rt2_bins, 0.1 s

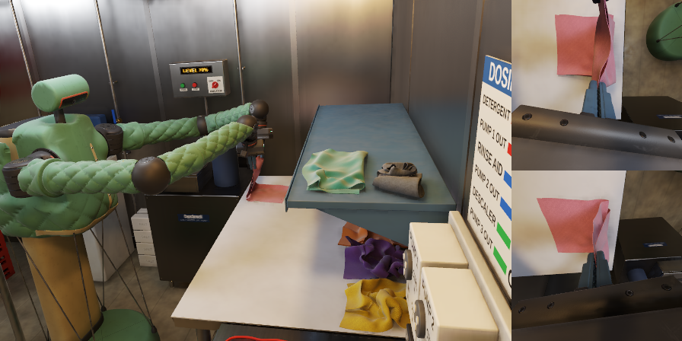R 773 263 1054, -6 35 -94, -97 -24 -3, 2. L 770 396 1057, 4 -28 -96, -98 16 -9, 2. Base. Camera 1306 -1334 1646, -29 89 -34, 96 28 -8

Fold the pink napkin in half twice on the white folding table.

0 134 128 125 129 134 128 250 133 128 125 127 134 130 253 128 128 128
